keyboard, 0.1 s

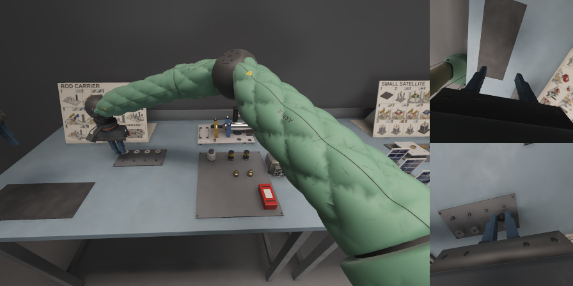R -409 481 550, 0 100 0, -100 0 -4, 17. L -629 325 378, 0 100 0, -6 0 100, 62. Base. Head 0 38. Camera 540, 0 62 79, 100 -1 0

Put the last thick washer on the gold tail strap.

R> d19 r7 w8 x17
